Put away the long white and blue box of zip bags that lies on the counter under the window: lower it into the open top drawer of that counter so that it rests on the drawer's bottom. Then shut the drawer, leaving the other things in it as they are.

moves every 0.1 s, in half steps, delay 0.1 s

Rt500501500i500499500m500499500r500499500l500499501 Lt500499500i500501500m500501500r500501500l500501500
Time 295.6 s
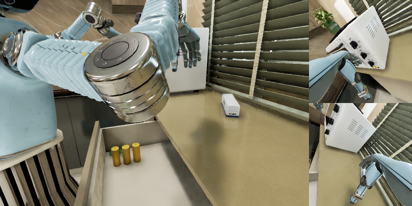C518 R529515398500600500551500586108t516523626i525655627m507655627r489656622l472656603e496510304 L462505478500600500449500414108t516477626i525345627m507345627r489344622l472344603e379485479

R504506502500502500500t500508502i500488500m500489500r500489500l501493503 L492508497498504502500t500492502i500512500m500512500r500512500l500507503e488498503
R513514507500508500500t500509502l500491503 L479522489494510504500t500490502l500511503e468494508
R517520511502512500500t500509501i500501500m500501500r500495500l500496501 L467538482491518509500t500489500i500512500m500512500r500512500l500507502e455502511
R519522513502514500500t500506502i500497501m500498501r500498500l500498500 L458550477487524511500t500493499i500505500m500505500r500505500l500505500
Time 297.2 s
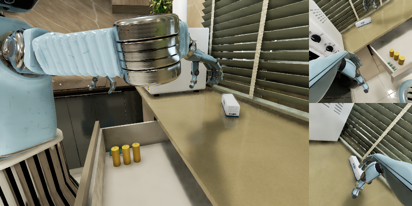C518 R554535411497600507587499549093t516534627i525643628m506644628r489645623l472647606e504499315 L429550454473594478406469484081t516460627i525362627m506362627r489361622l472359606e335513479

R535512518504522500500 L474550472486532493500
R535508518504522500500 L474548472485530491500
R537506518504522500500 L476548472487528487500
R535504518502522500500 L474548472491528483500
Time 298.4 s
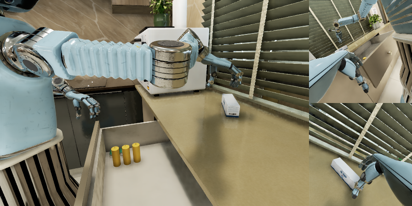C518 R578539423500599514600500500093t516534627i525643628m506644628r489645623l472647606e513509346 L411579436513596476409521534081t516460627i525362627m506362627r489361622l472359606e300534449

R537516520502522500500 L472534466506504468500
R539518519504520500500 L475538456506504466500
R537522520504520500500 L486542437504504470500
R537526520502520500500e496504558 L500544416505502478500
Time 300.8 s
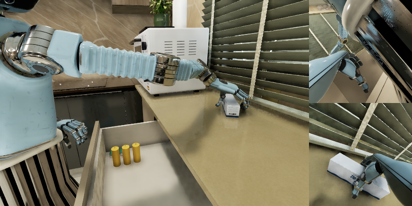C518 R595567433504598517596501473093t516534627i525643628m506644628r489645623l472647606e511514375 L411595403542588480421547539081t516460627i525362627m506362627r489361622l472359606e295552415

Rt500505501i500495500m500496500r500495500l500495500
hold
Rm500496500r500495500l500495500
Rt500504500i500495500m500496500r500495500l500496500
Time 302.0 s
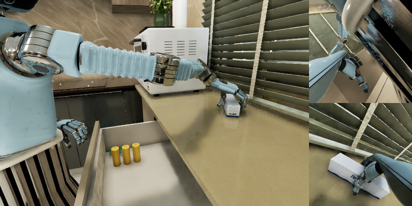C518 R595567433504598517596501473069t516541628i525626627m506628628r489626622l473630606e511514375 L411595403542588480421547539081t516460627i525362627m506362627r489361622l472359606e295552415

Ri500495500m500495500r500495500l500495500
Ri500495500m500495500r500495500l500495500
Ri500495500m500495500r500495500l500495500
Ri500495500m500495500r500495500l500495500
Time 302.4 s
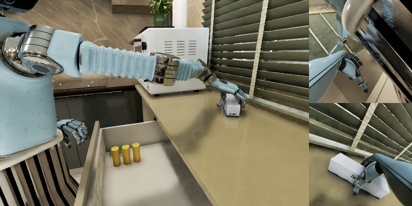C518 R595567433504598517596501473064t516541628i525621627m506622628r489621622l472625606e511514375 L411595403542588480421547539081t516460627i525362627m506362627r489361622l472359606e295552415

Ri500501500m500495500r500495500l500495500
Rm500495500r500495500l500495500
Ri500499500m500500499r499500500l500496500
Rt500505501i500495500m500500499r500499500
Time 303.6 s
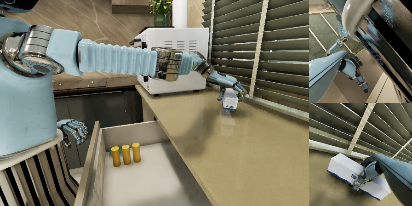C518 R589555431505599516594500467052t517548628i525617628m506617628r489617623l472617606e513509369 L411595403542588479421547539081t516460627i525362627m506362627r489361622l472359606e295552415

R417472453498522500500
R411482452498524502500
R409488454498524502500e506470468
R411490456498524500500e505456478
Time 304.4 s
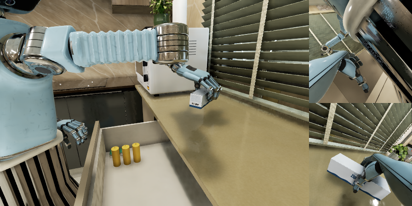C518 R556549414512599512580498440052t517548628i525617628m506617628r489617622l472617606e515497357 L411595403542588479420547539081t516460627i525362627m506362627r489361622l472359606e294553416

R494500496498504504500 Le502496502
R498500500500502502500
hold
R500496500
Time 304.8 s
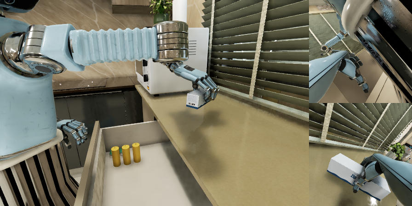C518 R555549414511599512580498439052t517548628i525617628m506617628r489617622l472617606e515497357 L411595403542588479420547539081t516460627i525362627m506362627r489361622l472359606e294552416

hold
hold
R479500489500506500500e500488498
R454500475500512500500e500480498
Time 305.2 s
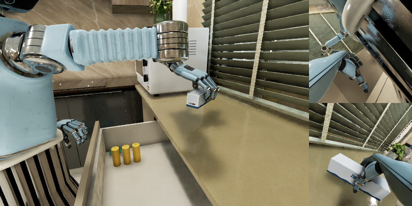C518 R552549412511599511578498437052t517548628i525617628m506617628r489617622l472617606e515496357 L411595403542588479420547539081t516460627i525362627m506362627r489361622l472359606e295552416

R430498467500518498500e498462502
R413498460498522500500e495438512 Le502498498
R407498454498526500500t499508500l500498500e489428521
R404500450496528500500e488436527
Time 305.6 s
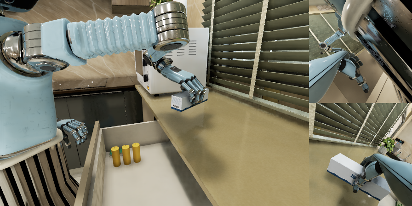C518 R533550403515598509566497425052t516548628i525617628m506616628r489616622l472617606e514485359 L411595403542588479421547539081t516460627i525362627m506362627r489361622l472359606e295552416

R404498448496528500500e488446525
R404498448496528502500e489460523
R404498448496526502500e491470523
R406500450496526500500e490472529
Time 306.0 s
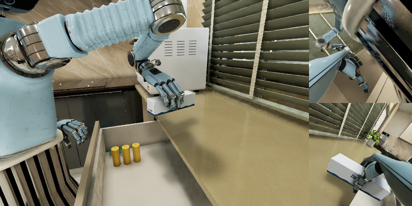C518 R514549393517598505552496414052t516548628i525616628m506616628r489616622l472617606e511475364 L411595403542588480421547539081t516460627i525362627m506362627r489361622l472359606e295552416

R406502450498528500500e484466535
R406504450498528502500e484470533
R409514452496526502500e490494537
R415532456496524500500e497516542
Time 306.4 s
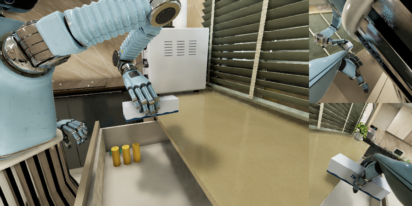C518 R494551382519598501533494406052t516548628i525616628m506616628r489616622l472617606e509471372 L411595403542588479421547539081t516460627i525362627m506362627r489361622l472359606e294552416

R434558466498520502500e499536546
R454578477498514502500
R475592486498508502500
R490598495
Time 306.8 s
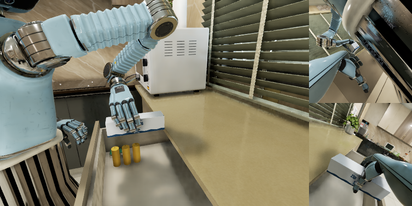C518 R483568377519598497523493403052t516548628i525616628m506616628r489616622l472617606e509482383 L411595403542588480420547539081t516460627i525362627m506362627r489361622l472359606e294552416

R496596498
R496594498e492566533
R496596500e488566529
R498594500e487570523
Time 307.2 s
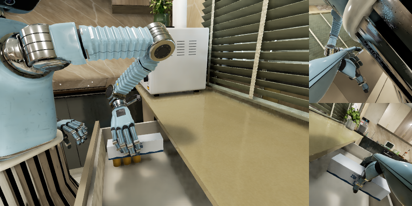C518 R483590377519598497523493403052t516548628i525616628m506616628r489616622l472617606e507498391 L411595403542589480420547539081t516460627i525362627m506362627r489361622l472359606e294552416

R500590498e485566517
R500582500
R498564502
R498552498
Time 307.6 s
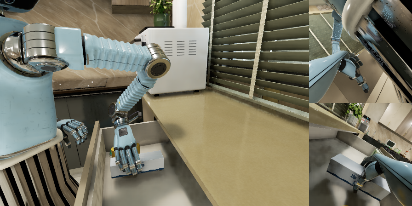C518 R483608377518598497523493403052t516548628i525616628m506616628r489616622l472617606e503512394 L411595403542588480421547539081t516460627i525362627m506362627r489361622l472359606e295552416

R498542500
R500534500
R500518500
hold
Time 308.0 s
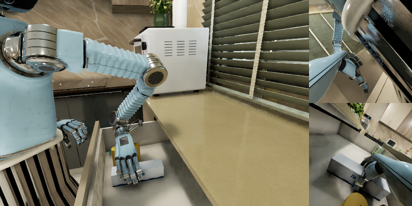C518 R483615377518598497523493403052t516548628i525616628m506616627r489616622l472616606e502518395 L411595403542588480421547539081t516460627i525362627m506362627r489361622l472359606e295552416

hold
Rt499506500i499493499m500497500r500498500
Rt500502500i500498500m500499500r500499500
Rt500499500i500501500m500501500r500501500l500501500
Rt500497500i500503500m500503500r500503500l500504500
Rt500495500i500505500m500505500r500505500l500505500
Rt500487500i500520499m500517500r500520500l500521500
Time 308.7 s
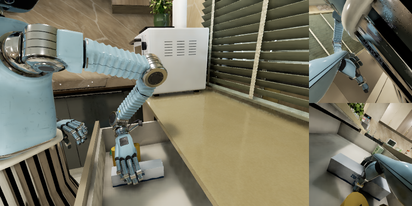C518 R483616377518598497523493403059t516544628i525620628m506619628r489619622l472620606e502518395 L411595403542588479421547539081t516460627i525362627m506362627r489361622l472359606e295552416

Rt500483498i500520499m500520499r500519500
Rt500492498i500514499m500514499r500515500l501513500
R500496500t500502499i500503500r500505500l500505500
R500478500t500509500l500503500
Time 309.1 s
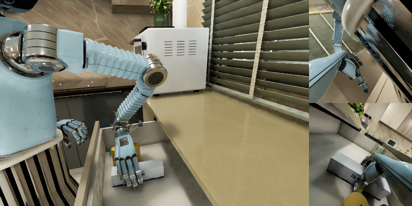C518 R483615377518598498523493403089t516532627i525639627m506638627r488639623l473639607e502518395 L411595403542588480421547539081t516460627i525362627m506362627r489361622l472359606e295552416

R500454498
R500428498
R502408500
R502400500
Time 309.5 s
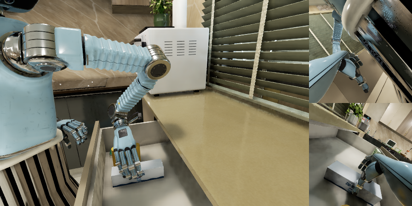C518 R483600377518598498523494403081t516540627i525638627m506638627r488639623l472641606e506506392 L411595403542588479421547539081t516460627i525362627m506362627r489361622l472359606e295552416

R500398498
R500396500e511422479
R500398500e507422478
R500404500e504432472
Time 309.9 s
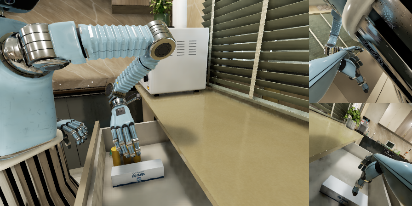C518 R483578377518598498523494403081t516540627i525638627m506638627r488639623l472641606e508489386 L411595403542588479421547539081t516460627i525362627m506362627r489361622l472359606e294552416

R502412500e502438470 Le502498498
R502432498
R502454500
R502476500
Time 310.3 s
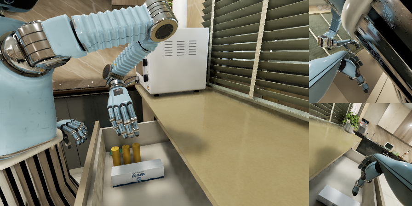C518 R483562377518598498523494403081t516540627i525638627m506638627r488639623l472641606e509478380 L411595403542588479421547539081t516460627i525362627m506362627r489361622l472359606e295552416

hold
R500500500
hold
L502500500
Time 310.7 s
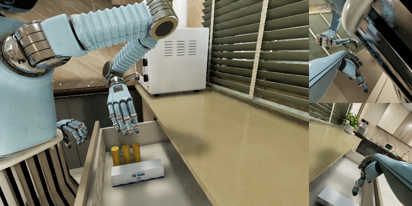C518 R483561377518598498523493403081t516540627i525638627m506638627r488639623l472641606e509478380 L411595403542588480421547539081t516460627i525362627m506362627r489361622l472359606e295552416

L516500503
L533500510
L549498515
L559498516
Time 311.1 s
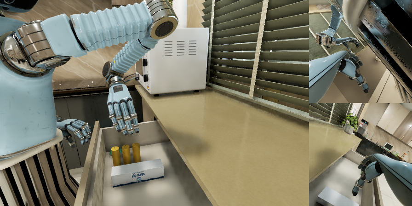C518 R483561377518598498523493403081t516540627i525638627m506638627r488639623l472641606e509478380 L418595405542588479421547539081t516460627i525362627m506362627r489361622l474360606e300556420

L570500521
L584500525
L588498524l496497500
L584498525l496497500
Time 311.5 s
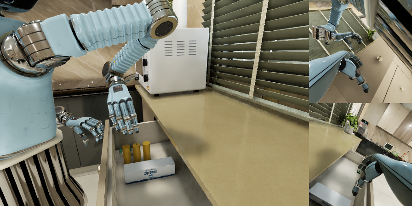C518 R483561376518598498523493403081t516540627i525638627m506638627r488639623l472641606e509478380 L435595409542588479421547539081t516460627i525362627m506362627r489362622l475361606e314564428

L582498523l496496500
L582498523l496496499
L582500523
L580500523
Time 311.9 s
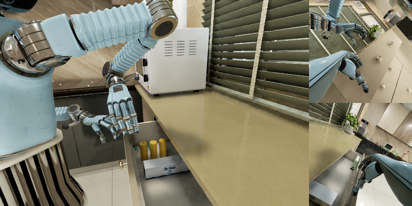C518 R483561376518598498523493403081t516540627i525638627m506638627r488639623l472641606e509478380 L453595413542588479421547539081t516460627i525362627m506362627r489362622l473359607e332569434

L580500523l496497498
L582498523
L580498523
L576500523
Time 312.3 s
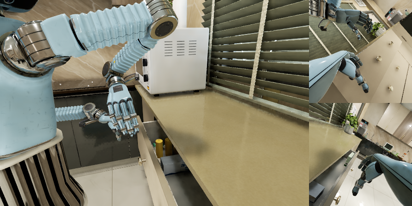C518 R483561376518598498523493403081t516540627i525638627m506638627r488639623l472641606e509478380 L471595418542588479421547539081t516460627i525362627m506362627r489362622l472359606e350570438

L565500520l497497499
L555500516
L543500511
L533500510l498498500
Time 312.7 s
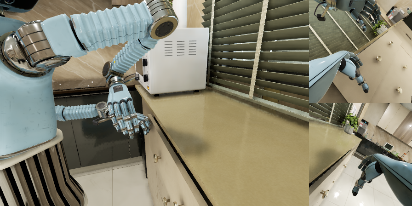C518 R483561377518598498523493403081t516540627i525638627m506638627r488639623l472641606e509478380 L483596421542588479421547539081t516460627i525362627m506362627r489362622l471357605e363569439

L528500506
L526498506l499499500
L524500506500500500500
L520500505l499500500
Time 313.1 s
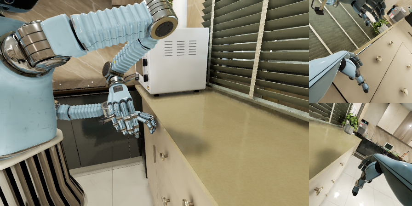C518 R483561377518598498523493403081t516540627i525638627m506638627r488639623l472641606e509478380 L490595423542588479421547539081t516460627i525362627m506362627r489362622l472358606e369568439

L510500501l501501500
hold
hold
hold
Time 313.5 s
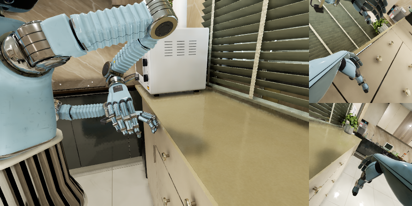C518 R483561377518598498523493403081t516540627i525638627m506638627r488639623l472641606e509478380 L490595423543588480421548539081t516460627i525362627m506362627r489362623l473359606e370568439

L488496495498500502500
L467490490r499499500
L445486486
L431482481l500501500e429506511
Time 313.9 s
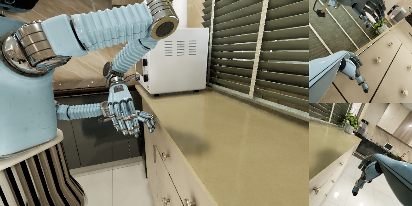C518 R483561376518598498523493403081t516540627i525638627m506638627r488639623l472641606e509478380 L484593421542588479421547538081t516460627i525362627m506362627r488361623l472358606e363569440

L431482481
L435484482
L449488485
L465492490
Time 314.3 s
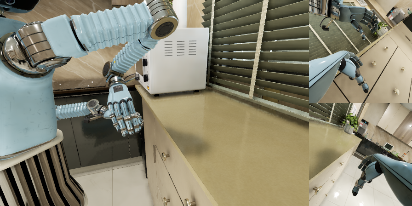C518 R483561377518598498523493403081t516540627i525638627m506638627r488639623l472641606e509478380 L469590418542588479421547538081t516460627i525362627m506362627r488361623l472359606e348569440

L482496495
hold
hold
hold
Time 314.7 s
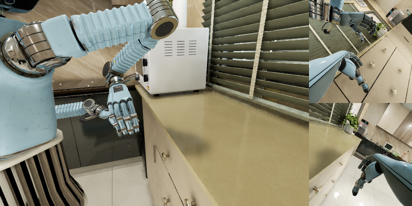C518 R483561376518598498523493403081t516540627i525638627m506638627r488639623l472641606e509478380 L468589417542588479421547538081t516460627i525362627m506362627r488361623l472359606e346569440

hold
hold
hold
hold
